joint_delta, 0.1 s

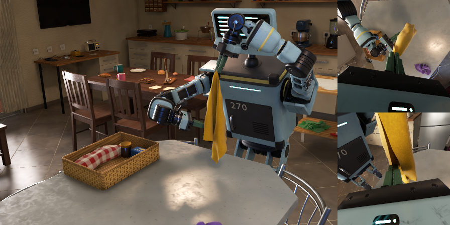R joints 97 22 -69 67 143 -90 -80, 486 -18 1103, -59 75 -31, 79 62 -1, 2. L joints 145 17 -76 74 117 -101 -124, 458 26 1360, 16 -30 -94, 24 94 -25, 2. Torso joints 457. Base. Camera 1781 793 1685, -74 -59 -32, -61 79 -3

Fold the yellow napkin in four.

R500500500500500500500498 L500500500500500500500498 B500500500
